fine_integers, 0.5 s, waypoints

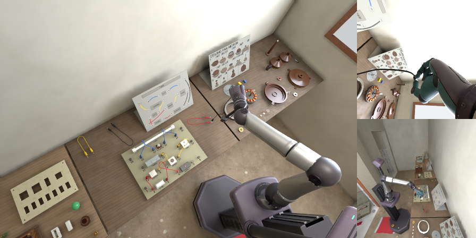R 608 0 441, 32 -70 -64, 95 21 24, 1, tips 18 35 106, 18 57 108, 6 44 66, -10 42 59, -22 41 53. Base. Camera 206 566 1323, 35 -20 -91, -31 -95 9
60814,32,44108,15363,17079,-4327,83,1780,3475,10644,1840,5688,10821,612,4427,6613,-989,4200,5893,-2180,4085,5349,0,0,0

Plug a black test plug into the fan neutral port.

57236,-8136,39411,16918,16232,-4983,74,1815,3823,10511,1870,5372,10639,610,4422,6558,-1000,4182,5830,-2155,4087,5361,8,-17,-1
